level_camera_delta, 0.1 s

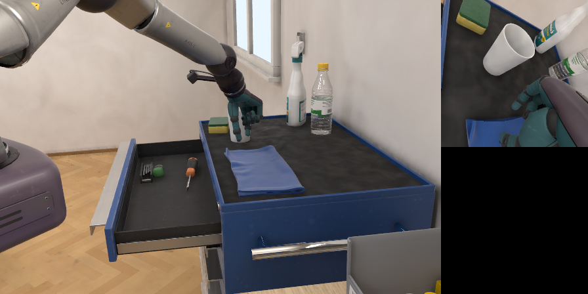R 48 326 1078, 6 100 -8, 47 4 88, 24, tips 15 20 125, 15 74 125, 7 43 74, -10 40 66, -22 39 60. Camera 445, -1 32 95, 100 4 0

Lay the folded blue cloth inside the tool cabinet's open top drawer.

R513501499497477497499t499500500i500500500m500500500r500501500l500500500
